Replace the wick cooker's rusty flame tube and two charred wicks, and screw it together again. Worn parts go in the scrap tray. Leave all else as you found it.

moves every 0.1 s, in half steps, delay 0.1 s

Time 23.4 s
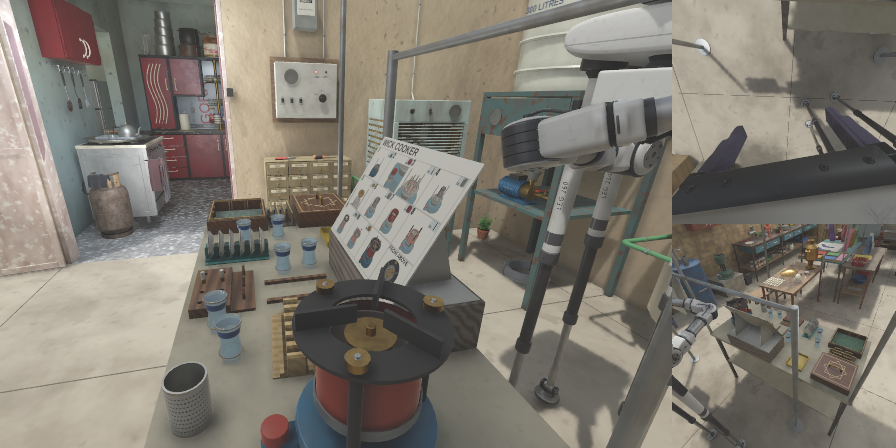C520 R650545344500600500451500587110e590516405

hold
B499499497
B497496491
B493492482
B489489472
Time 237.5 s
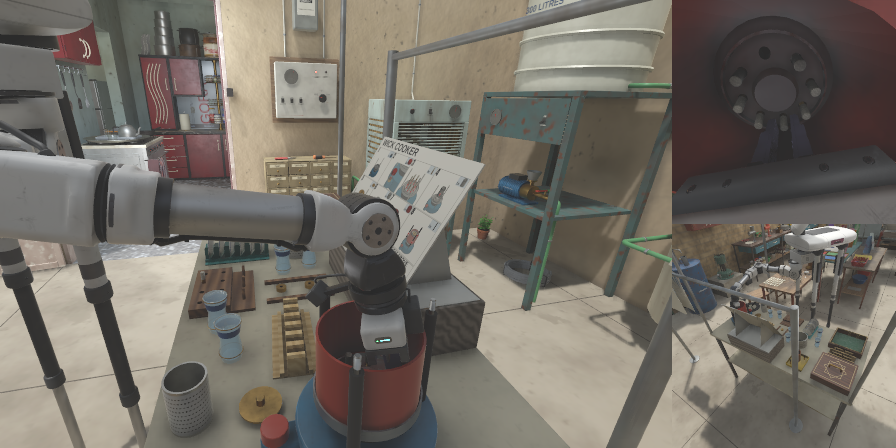C520 R524588338525597497514500599018e423515318

hold
R500476500
R498454501
R491446503
R482448509498496501500
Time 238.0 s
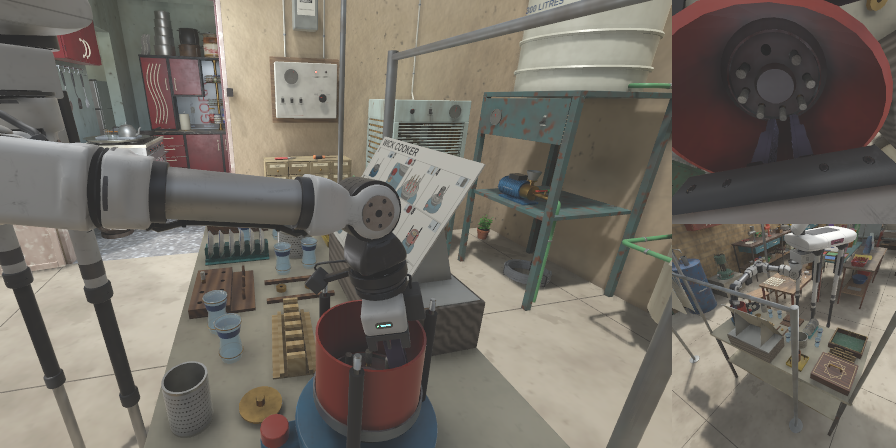C520 R523580339525597497514500599018e422511318

R471436515497486503500
R459422521496476506500
R448416527492464507500
R441418532491454510527
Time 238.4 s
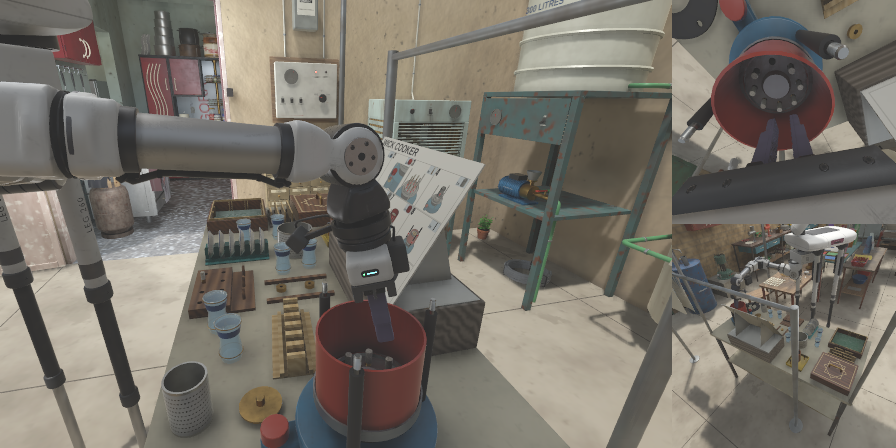C520 R517567342523597497501503600018e418504317

R435420539491446512500
R428422543492442514500
R426428548492440514500e471470496
R424436553492438514500e482498492
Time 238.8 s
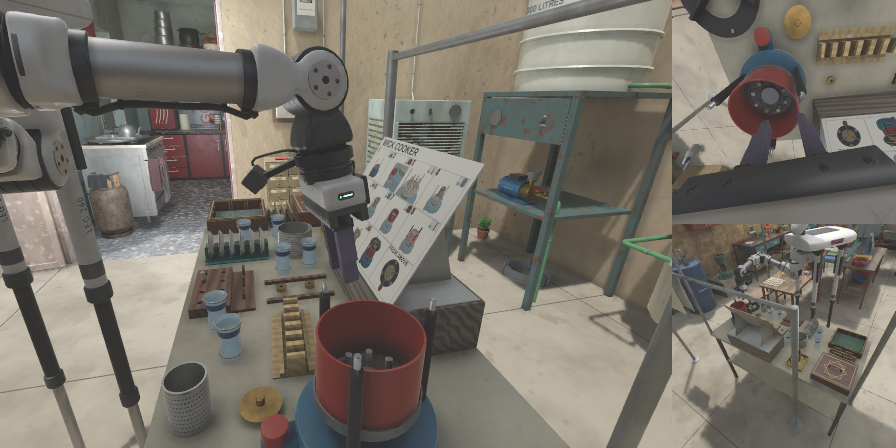C520 R503550351517599498462508592044e411494316

R425448562494438513500e488506491
R424460570496440512500e492498496
R422476577496440512500
R421492582498438511500
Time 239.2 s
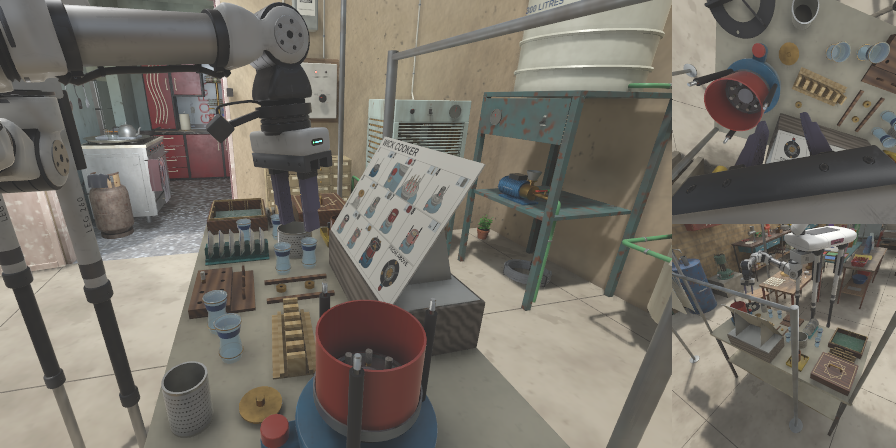C520 R487539365509600499426507566045e407493315

R426510582498438511500
R430524581500438511500
R433536580502438512500
R434544577504440511500
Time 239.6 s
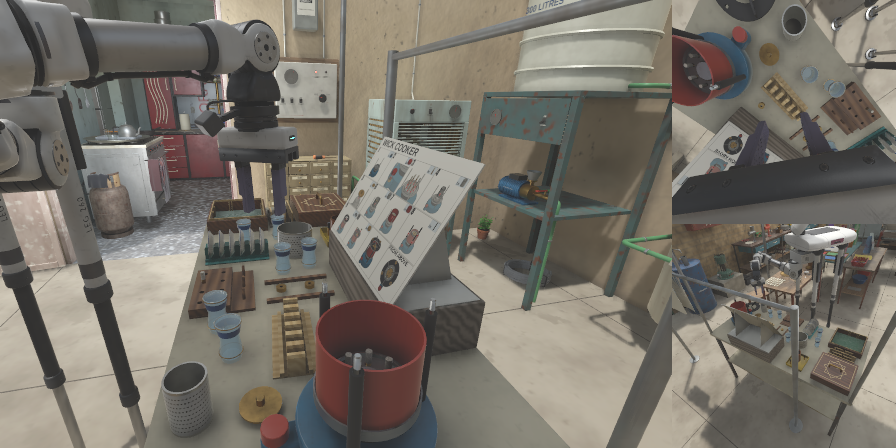C520 R472542382502600500404502527045e409494315

R434550575504440511500e532518512
R434552575503440509500e538518518
R436556575505440509500e545530520
R436560575508440510500
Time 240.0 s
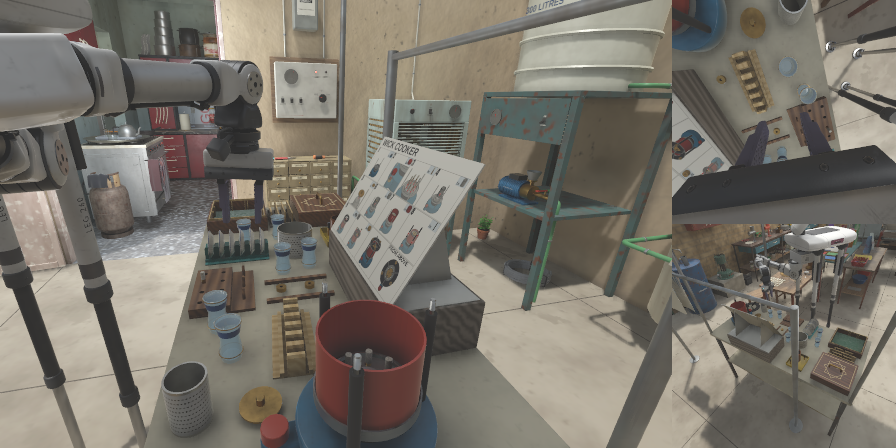C520 R456554401493600502403494477045e419500319

R437560572508440510500
R437558572510440509500
R437558572512440509500
R435560573512440509500
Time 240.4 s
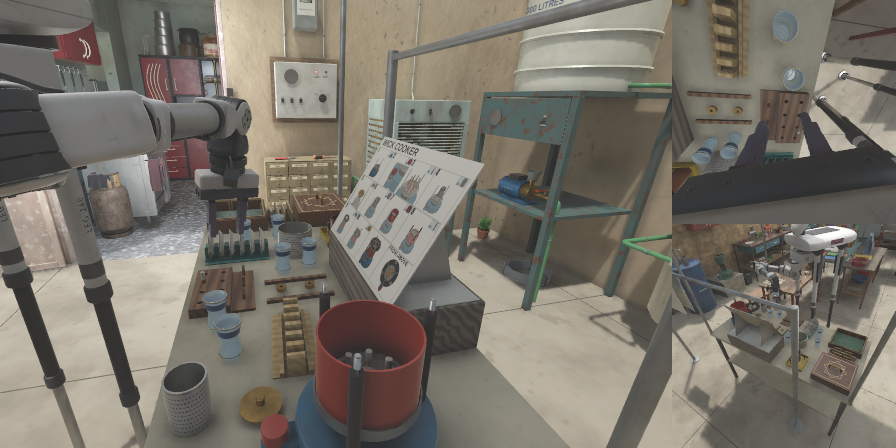C520 R444566414486599504420491441045e428507324

R435560573514440508500
R434560571514442508500
R433560567513448506500
R433562563513454506500
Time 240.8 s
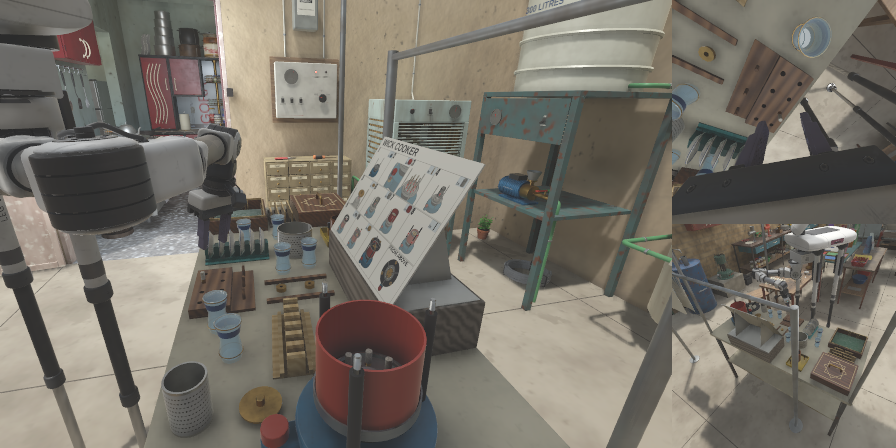C520 R431579430479598505453494412045e441519335

R441564554510464505500
R453564541508476504500
R471556521504488501500
R490544508502494499500
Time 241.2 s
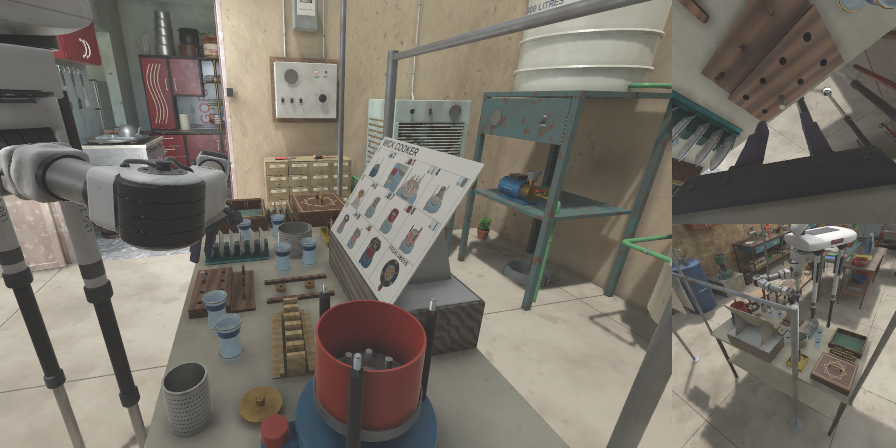C520 R419594441475597506476499403045e450531348

R498524501
R500508500
hold
hold
hold
